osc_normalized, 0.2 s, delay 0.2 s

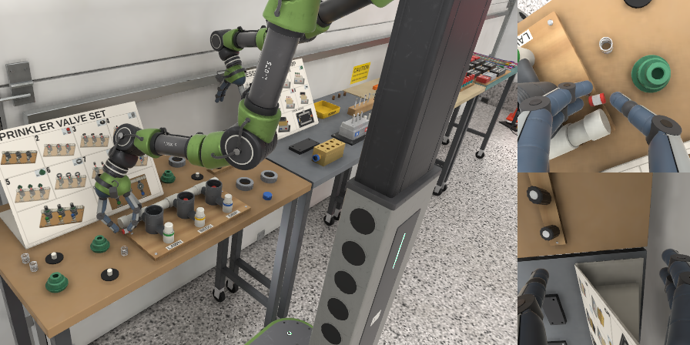R 643 -224 171, 0 0 -100, 100 0 0, 126, tips 0 -75 146, 12 74 147, -12 74 147. L 416 402 40, -34 5 -94, 53 84 -14, 25, tips 0 16 146, 12 -21 147, -12 -31 147. Camera -433 893 792, 55 -67 -50, -73 -67 11

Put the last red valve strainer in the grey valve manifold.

[0.000, 0.000, 0.000, 0.000, 0.000, 0.000, -1.00, 0.000, 0.000, 0.000, 0.000, 0.000, 0.000, 0.000, 0.000, 0.000, -0.002, -0.005, -0.006, 0.000, 0.000, 0.000, 0.61, 0.000, 0.000, 0.000, 0.000, 0.000, 0.000, 0.000, 0.000, 0.000]
